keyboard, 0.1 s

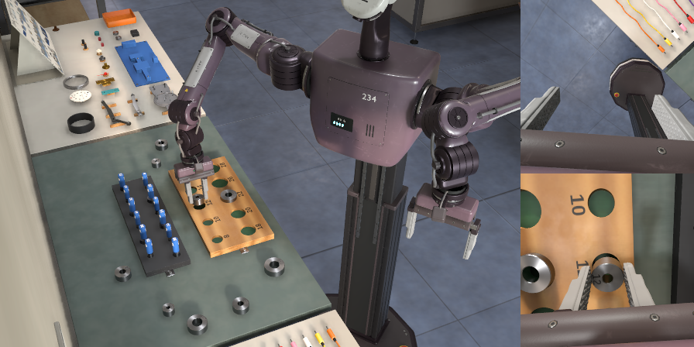R -208 1314 1553, 6 98 -16, -92 -1 -40, 37. L 353 950 975, 0 100 0, -86 0 51, 110. Base. Camera 1350, -1 62 79, 100 1 0

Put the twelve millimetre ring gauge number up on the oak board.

R> x37
